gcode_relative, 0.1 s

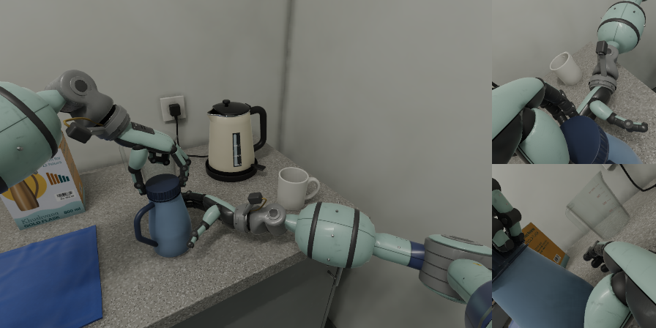R 591 -127 972, 9 98 -18, 100 -9 0, 96, tips 15 -34 109, 21 128 109, 4 127 111, -13 127 108. L 591 -110 1081, 0 -1 -100, 3 100 -1, 60, tips 15 -9 124, 24 -84 126, 7 -84 125, -10 -43 55. Camera 128 -44 1385, 75 -42 -51, -49 -87 1

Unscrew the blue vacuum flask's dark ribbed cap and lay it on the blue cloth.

T1 G91 G1 X0.5 Y8.1 Z-1.1
T1 M100 (thumb) 0.0 3.3 2.3
T1 M100 (index) 0.0 -3.6 2.9
T1 M100 (middle) 0.0 -3.9 2.7
T1 M100 (ring) 0.0 -3.5 2.9
T2 G91 G1 X0.0 Y0.0 Z0.0 A0.0 B0.0 C0.0 S45.3
